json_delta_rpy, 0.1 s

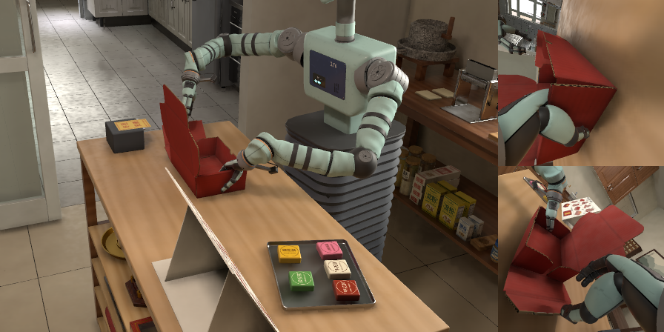R 516 -232 131, 20 14 -97, 63 74 24, 42, tips 13 11 104, 18 66 105, 3 66 105. L 574 105 16, 49 1 -87, 1 100 2, 3, tips 6 -33 103, 14 -48 102, 3 -50 103. Base. Camera 1390 1385 877, -52 -73 -46, -83 56 5

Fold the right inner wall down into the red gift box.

{"right": {"position": {"x": -7.2, "y": -11.8, "z": -3.9}, "rotation": {"roll": 3.1, "pitch": -0.7, "yaw": -2.1}, "grip": 0.56, "thumb": {"thumb_x": -0.4, "thumb_y": -1.1, "thumb_z": 0.0}}, "left": {"grip": 0.00}}
